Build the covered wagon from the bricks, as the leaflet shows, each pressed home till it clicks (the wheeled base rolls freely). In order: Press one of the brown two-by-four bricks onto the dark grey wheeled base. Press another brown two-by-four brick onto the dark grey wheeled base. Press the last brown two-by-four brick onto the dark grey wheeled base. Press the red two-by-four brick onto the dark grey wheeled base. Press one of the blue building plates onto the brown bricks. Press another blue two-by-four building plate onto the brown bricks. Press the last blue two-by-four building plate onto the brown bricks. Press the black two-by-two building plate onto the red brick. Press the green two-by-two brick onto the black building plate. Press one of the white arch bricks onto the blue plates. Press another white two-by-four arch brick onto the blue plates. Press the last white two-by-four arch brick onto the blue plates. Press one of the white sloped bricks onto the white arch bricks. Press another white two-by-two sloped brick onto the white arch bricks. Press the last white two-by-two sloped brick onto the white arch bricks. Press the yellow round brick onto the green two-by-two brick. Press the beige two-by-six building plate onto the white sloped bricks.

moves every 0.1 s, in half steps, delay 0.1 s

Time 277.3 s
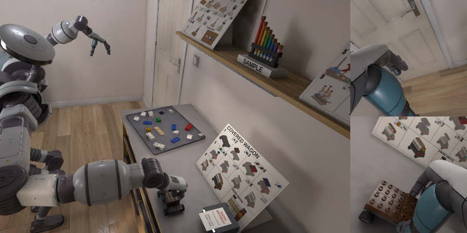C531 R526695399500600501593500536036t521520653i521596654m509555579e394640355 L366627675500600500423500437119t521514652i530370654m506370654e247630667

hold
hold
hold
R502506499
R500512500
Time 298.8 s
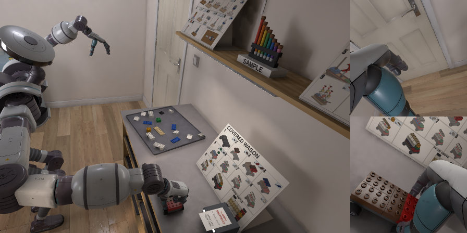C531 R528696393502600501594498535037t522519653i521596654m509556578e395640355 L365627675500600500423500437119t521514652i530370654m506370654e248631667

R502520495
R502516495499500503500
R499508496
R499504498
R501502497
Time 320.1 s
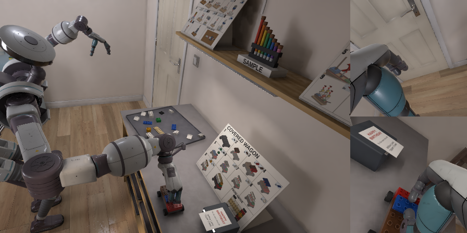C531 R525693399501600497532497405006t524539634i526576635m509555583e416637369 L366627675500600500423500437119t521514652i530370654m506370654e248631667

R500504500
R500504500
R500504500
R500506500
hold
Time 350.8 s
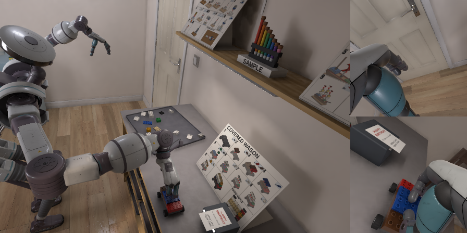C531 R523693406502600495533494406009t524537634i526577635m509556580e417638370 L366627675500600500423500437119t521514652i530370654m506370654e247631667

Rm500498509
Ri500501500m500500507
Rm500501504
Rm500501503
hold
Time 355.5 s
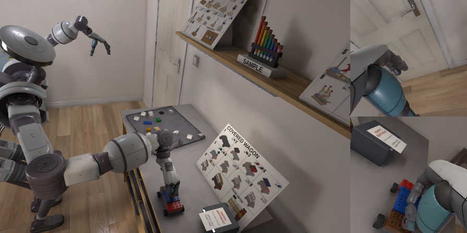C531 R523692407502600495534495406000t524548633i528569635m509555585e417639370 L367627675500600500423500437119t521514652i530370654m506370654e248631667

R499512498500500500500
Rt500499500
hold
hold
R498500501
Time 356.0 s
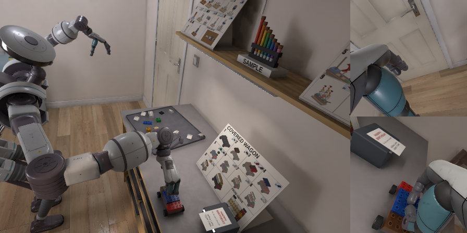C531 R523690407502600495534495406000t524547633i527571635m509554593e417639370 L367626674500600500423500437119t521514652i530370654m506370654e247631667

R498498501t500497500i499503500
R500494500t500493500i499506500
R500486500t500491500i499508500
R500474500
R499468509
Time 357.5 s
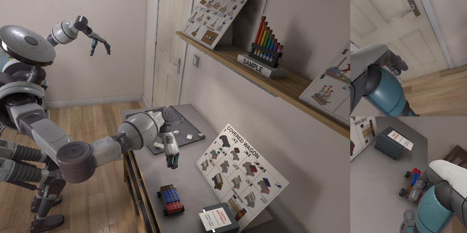C531 R521684443503600495528495404010t524537633i526579635m509555593e435636388 L367626675500600500423500437119t521514652i530370654m506370654e247630667

R479502599501506502500e540450562
R477504600500506500500e538454569 Le500504500
R473506601500506500500e537458572 Le500504500
R471506600501508502500e536464574 Le500504500
R468504599501508502500e532468576
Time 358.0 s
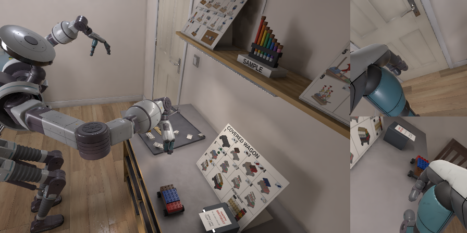C531 R515685473503600495523494403010t524537633i526579635m509555593e447621409 L366627675500600500423500437119t521514652i530370654m506370654e248631667

R468504597501506502500e528468577
R465504596501506502500e526470578 Le500500500
R463504597501506502500e523470581
R464504599501506502500e518454589
R463510597501506502500e514450597
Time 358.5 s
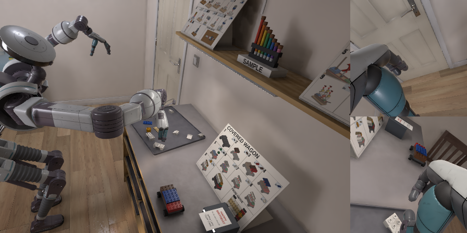C531 R507686497502600495517494402010t524537633i526579635m509555593e453614426 L367626675500600500423500437119t521514652i530370654m506370654e248631667

R459504598500506500500e510460592
R455504598500508500500e507466593
R454510596501506502500e505472594
R455504598503506501500e503482590
R456504595501506502500e498480592
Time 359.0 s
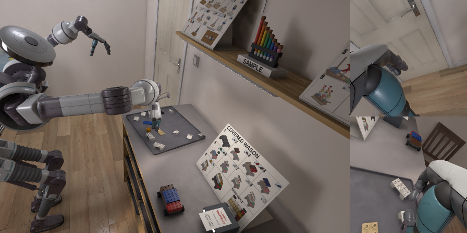C531 R495688523502600494511494401010t524537633i526579635m509555593e456604452 L366627675500600500423500437119t521514652i530370654m506370654e248631667

R457510592501506502500e493480596
R462506593e491486593
R461508591500504500500e491500586
R463512584501504502500e484490589
R466520574501504502500e482492583
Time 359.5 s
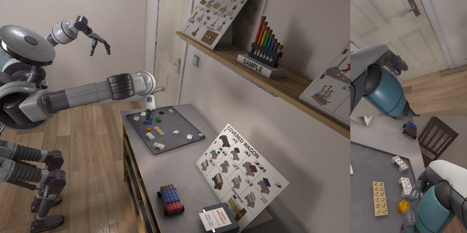C531 R484690548501600494506494400010t524537633i526579635m509555593e454600477 L366627675500600500423500437119t521514652i530370654m506370654e248631667

R474532556e490508559
R483544534e499522537
R494544513502500499500
R499536503
R499522498
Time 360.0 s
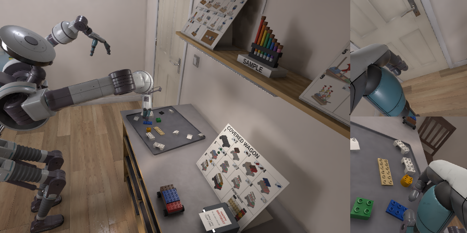C531 R478699561501600494504494400010t524537633i526579635m509555593e452603492 L366627675500600500423500437119t521514652i530370654m506370654e248631667

R499512498
R499506498e499496503
hold
hold
R500500500
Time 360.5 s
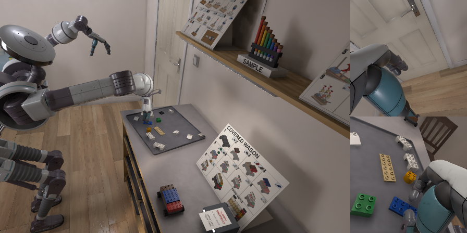C531 R478702561501600495504495400010t524537633i526579635m509555593e452604493 L366626675500600500423500437119t521514652i530370654m506370654e247631667

hold
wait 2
R502502499
R502506499500502500500
R504508499
R504508499
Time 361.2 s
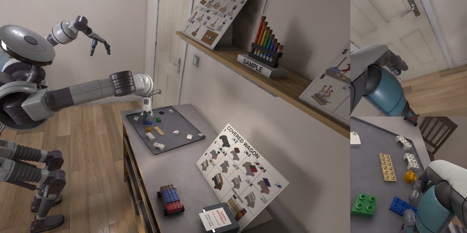C531 R478703560501600495503495400010t524537633i526579635m509555593e452604493 L366627675500600500423500437119t521514652i530370654m506370654e247631667

R501506497
R499506498
R500504500
R500504500
R500504500
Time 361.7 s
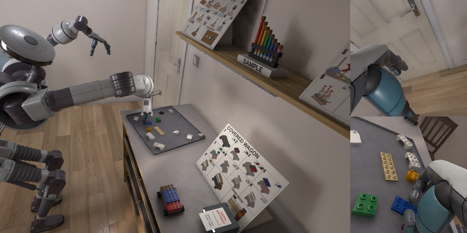C531 R479705560501600495503495400010t524537633i526579635m509555593e453606493 L366627675500600500423500437119t521514652i530370654m506370654e247631667

R500504500
R500504500
R500504500
R500504500
R500504500
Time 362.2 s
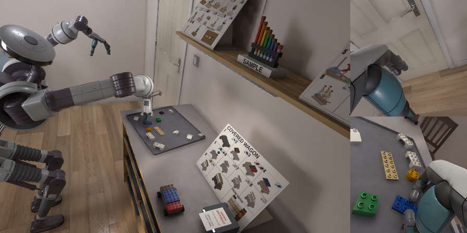C531 R479706560501600495503495400010t524537633i526579635m509555593e453606493 L366627675500600500423500437119t521514652i530370654m506370654e247631667

R500504500
R501504502e498498505
Re498498505
R500500500
hold
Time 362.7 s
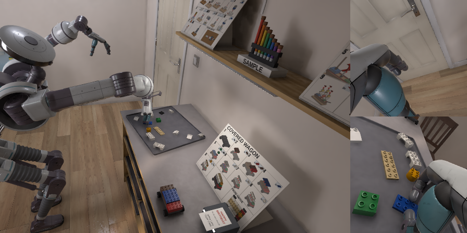C531 R479706560501600495503495400010t524537633i526579635m509555593e453606493 L366627675500600500423500437119t521514652i530370654m506370654e248631667

Rt501499501
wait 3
Rt500503500i500497500
Rt500505500i501495500
hold
Rt500499500i500499500
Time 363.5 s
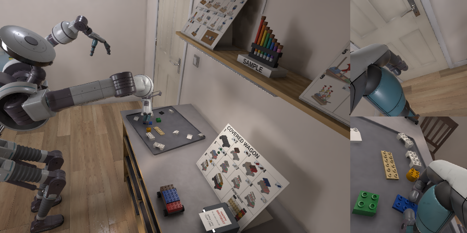C531 R479706560501600495503495400007t524539633i526577635m509555593e453606493 L366627675500600500423500437119t521514652i530370654m506370654e248631667

Rt500500499i500498499m500500499
Rt500503498i501496498m500499496
Rt500502499i500498499
Rt500501499m500500496
R500502500m500500496
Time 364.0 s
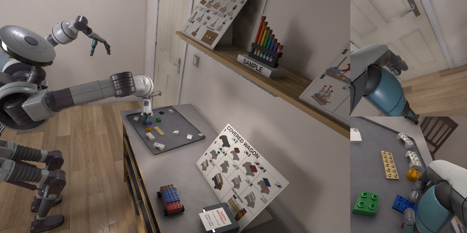C531 R479706560501600495503495400006t524539633i526576635m509554589e453606493 L366627675500600500423500437119t521514652i530370654m506370654e248631667

Rm500500496
Rm500500497
hold
hold
R500498500
R498496501
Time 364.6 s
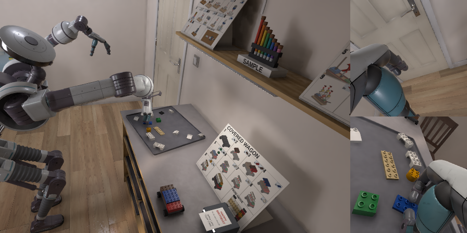C531 R479706560501600495503495400007t524538633i526576635m509554584e453606493 L366627675500600500423500437119t521514652i530370654m506370654e248631667

R498492501
R500490500
R500490500
R500492500
hold
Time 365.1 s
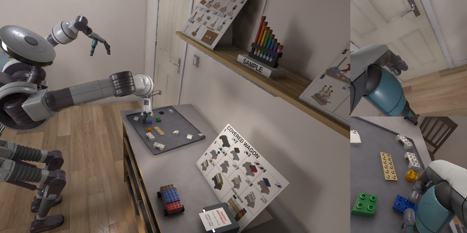C531 R478704560501600495503495400007t524538633i526576635m509554584e452605493 L366627675500600500423500437119t521514652i530370654m506370654e248631667

hold
hold
R500492500
R500484500
R502474499
R501466497
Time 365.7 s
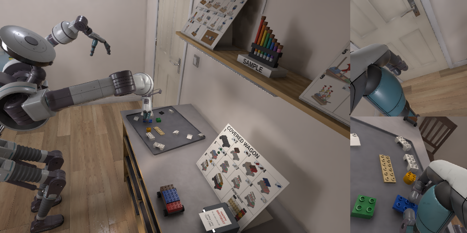C531 R478702560501600495503495400007t524538633i526576635m509554584e452604492 L366627675500600500423500437119t521514652i530370654m506370654e248631667

R502456495
R506450487e494468483
R514446469500498500500e495464468
R522452449e498468449
R533468428501496502500t500503500i500497499e504476430
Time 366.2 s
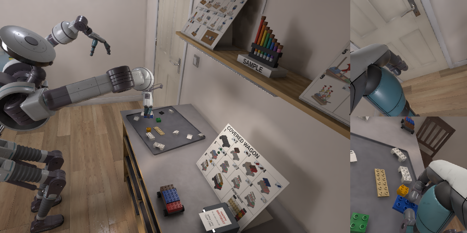C531 R481689556501600495504495400007t524538633i526576635m509554584e451597487 L366627675500600500423500437119t521514652i530370654m506370654e248631667

R543480414m500501499e505482421
R546490404498496501500e506490417
R544494405497494499500i500498499e504494418
R543494408497494499500e500492419
R542496406498494501500e498496420
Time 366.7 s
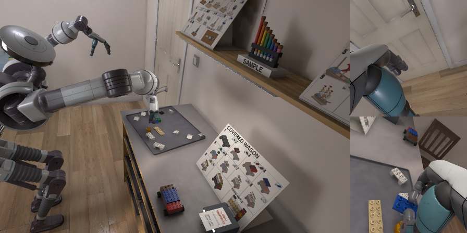C531 R493685529501600495509494401007t524539634i526576635m509555583e452592462 L366627675500600500423500437119t521514652i530370654m506370654e248631667

R546494404500494500500e493496417
R545498402499492498500m500500499e497516410
R541496404499492498500e499530404
R541494402497494499500t501504498i501497498m500500499e493528407
R536496401497494499500i501496498m500500498e491536407
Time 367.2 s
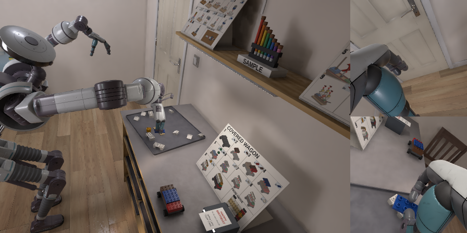C531 R503683506501600495515495401007t524539633i526576635m509555583e451595442 L366626675500600500423500437119t521514652i530370654m506370654e248631667

R534496402499494498500t501505498m500500497
R536494401500492500500i501495498e483536408
R535496400500492500500m500501498e480540411
R534498400499494498500e476536417
R529500400497494499500e472540419
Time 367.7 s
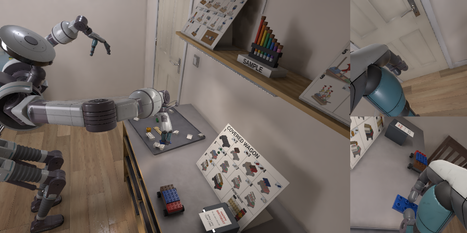C531 R513682479501600495522495403007t525539633i527576635m509556579e447605418 L366627674500600500423500437119t521514652i530370654m506370654e247631667

R525496399497492499500e468538418
R521496396499492498500e463542418
R517496396499494498500e460544419
R511498396499494498500
R507496397499494498500e453542426
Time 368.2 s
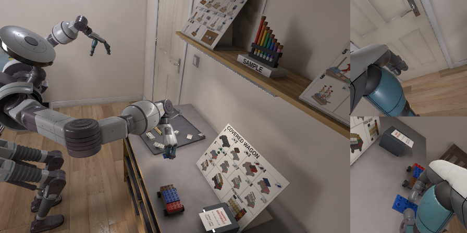C531 R519681451501600494528494404007t525539633i527576635m509556579e438616396 L366626675500600500423500437119t521514652i530370654m506370654e248631667

R502498397499496498500
R500498396499496498500
R499500400499496498500e447542436
R498506409497496499500
R498514424t500506498
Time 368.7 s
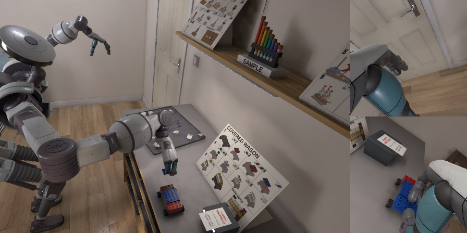C531 R519681424503600494532494405007t525539633i527576635m509556579e425626378 L366627675500600500423500437119t521514652i530370654m506370654e248631667

R498526449500498500500
R499540468t500505498
R500540487t500503499i500497499
R499532498t500502499i500498499m500499502
R499522503m500499503
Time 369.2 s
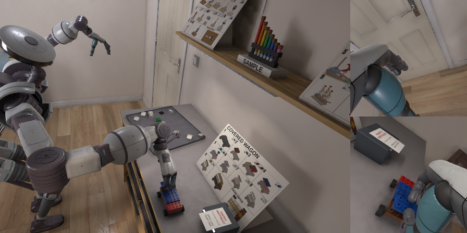C531 R519689414502600494533493406007t524539633i526576635m509556579e419632371 L366627675500600500423500437119t521514652i530370654m506370654e248631667

R498512501m500499503
Rm500500503
hold
hold
R502502499
R502504499
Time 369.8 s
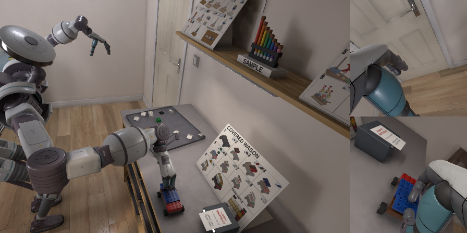C531 R519691414503600494533493406007t524539633i526576635m509555583e419632371 L366627675500600500423500437119t521514652i530370654m506370654e248631667

R503506501503498501500
R503506501
R502504499503500501500
R502504499503500501500
R502504499
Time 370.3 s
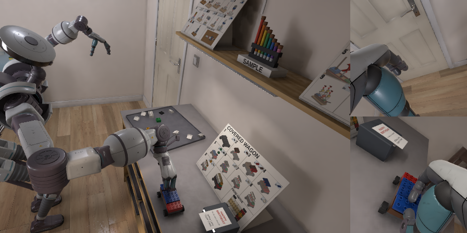C531 R519692414502600495534495406007t524539633i526576635m509555584e419633371 L366627675500600500423500437119t521514652i530370654m506370654e248631667

hold
hold
hold
R502500499
hold
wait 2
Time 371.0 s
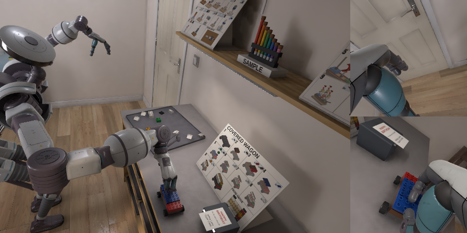C531 R520693414501600496534496406007t524539633i526576635m509555584e419633371 L366627675500600500423500437119t521514652i530370654m506370654e248631667

hold
R499500498503500501500
hold
R499502498
R499504498
hold
R498502501
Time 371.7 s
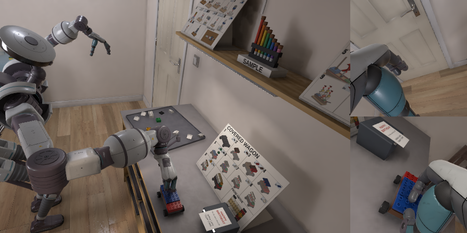C531 R520693413501600497534497406007t524539633i526576635m509555584e418633371 L366627675500600500423500437119t521514652i530370654m506370654e248631667

R498504501
R500504500
R500506500t500503498i500497499
R500500500t501504498m500500499
Rm500500497
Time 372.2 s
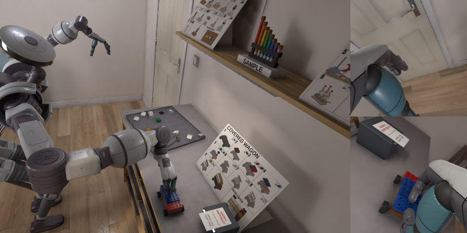C531 R520694414501600497534497406007t524539633i526576635m509555584e418633371 L366627675500600500423500437119t521514652i530370654m506370654e248631667

hold
Rm500500498
hold
hold
Rt500502499i500498499
